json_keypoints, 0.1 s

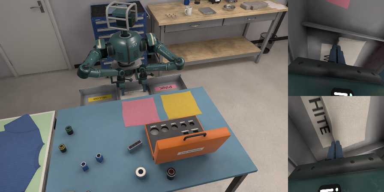R 285 -93 719, 21 0 -98, 98 -1 21, 2. L 286 96 719, 21 0 -98, 98 0 21, 2. Base. Camera 1538 -152 1857, -71 14 -69, 21 98 -3
{"right": {"points": [260.1, -93.3, 836.2, 274.0, -93.3, 716.4, 295.8, -93.5, 721.0]}, "left": {"points": [261.0, 96.1, 836.7, 297.0, 95.9, 721.7, 275.2, 96.0, 717.0]}, "base": [0.0, 0.0, 0.000]}

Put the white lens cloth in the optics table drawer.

{"right": {"points": [260.3, -93.4, 836.3, 264.4, -93.2, 714.5, 305.8, -93.6, 723.3]}, "left": {"points": [261.2, 96.1, 836.9, 306.9, 95.8, 724.0, 265.6, 96.0, 715.1]}, "base": [0.0, -0.2, 0.000]}
